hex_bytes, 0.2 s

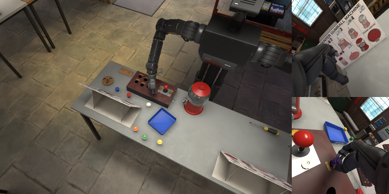R 62 1191 812, 0 100 -4, 4 -4 -100, 22, tips 12 19 104, 20 53 105, 5 54 105, -8 36 47, -18 35 43. L 818 1018 352, 0 100 0, 46 0 89, 33, tips 13 -8 92, 13 -70 93, 5 -37 62, -8 -34 55, -18 -33 50. Base. Camera 2090, 0 84 54, 100 0 0

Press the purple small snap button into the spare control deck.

803818829800800800EAC80080080080080080080080080080080080080080080080080080080080080096E800800800800800800800800800800800800800800800800800800
